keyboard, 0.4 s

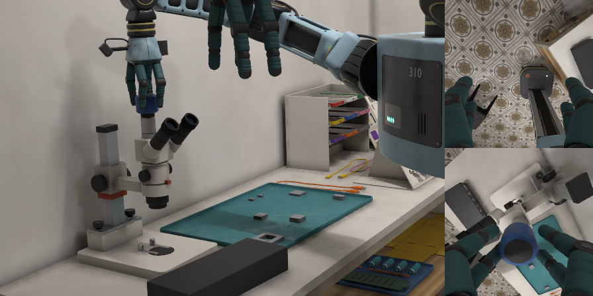R -172 208 1529, 0 100 0, -38 0 93, 47, tips 20 -32 130, 19 32 131, -19 32 131, -19 -32 131. L 21 82 913, 0 100 0, -28 0 96, 112, tips 19 66 131, 19 -66 131, -19 -66 131, -19 66 131. Base. Camera 567, -1 20 98, 100 5 0

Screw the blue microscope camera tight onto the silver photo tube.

R> x14 thumb -1 9 -1 index 0 -13 -1 middle 0 -13 -1 ring 0 13 -1
